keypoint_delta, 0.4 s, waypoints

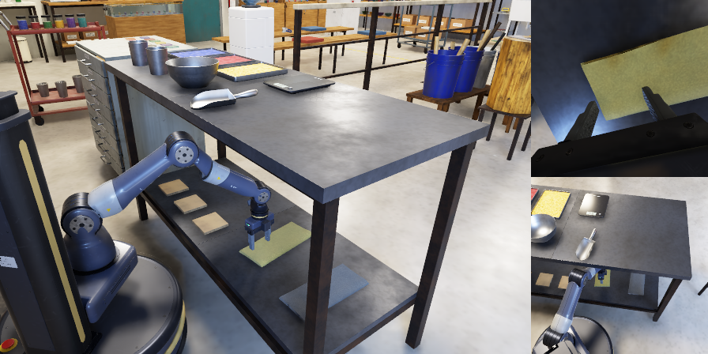R -21 919 1216, 0 100 0, 73 0 69, 72. Camera 1234, 0 46 89, 100 0 0

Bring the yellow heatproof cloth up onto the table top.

R501538500501501500501500500
